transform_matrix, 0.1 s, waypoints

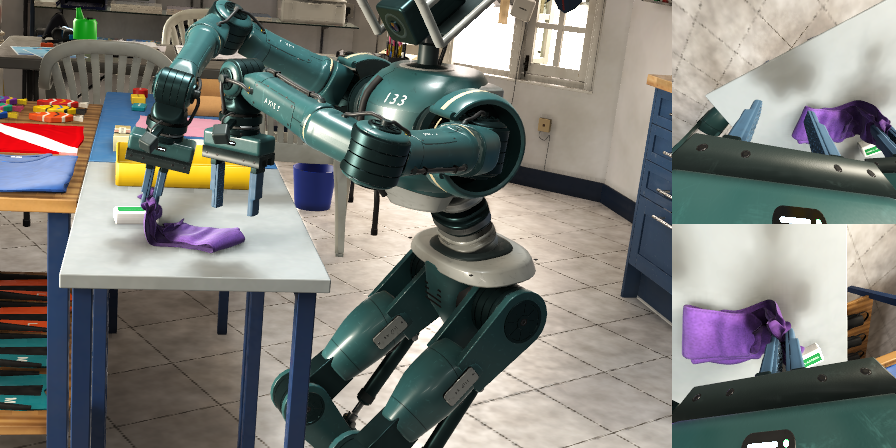R 524 -55 72, 13 -16 -98, 92 -35 18, 6. L 424 102 107, 0 -1 -100, 60 -80 1, 60. Base. Camera 991 1651 559, -42 -86 -28, -91 42 8
right matrix: 0.368 0.921 0.130 0.524 0.924 -0.348 -0.156 -0.055 -0.099 0.178 -0.979 0.072; gripper: 0.006
left matrix: 0.801 0.599 0.004 0.424 0.599 -0.801 -0.012 0.102 -0.004 0.012 -1.000 0.107; gripper: 0.060
base: 0.000 0.000 0.000

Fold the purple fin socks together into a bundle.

right matrix: 0.556 0.728 0.401 0.467 0.827 -0.434 -0.357 -0.028 -0.086 0.530 -0.844 0.082; gripper: 0.000
left matrix: 0.893 0.451 0.002 0.401 0.451 -0.893 -0.003 0.194 0.001 0.003 -1.000 0.116
